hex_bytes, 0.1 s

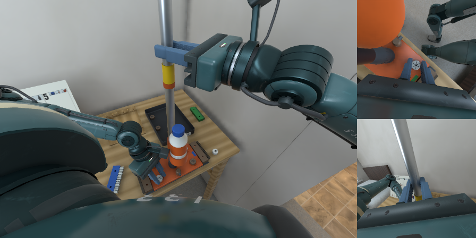R -22 107 287, -83 3 56, 56 0 83, 21. L -68 527 224, 34 91 -22, -54 0 -84, 23. Base. Head 32 46. Camera 566, 0 72 70, 100 0 0

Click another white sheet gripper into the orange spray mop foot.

800800800800800800FFF80A8027EA800800800FFF800800800800800
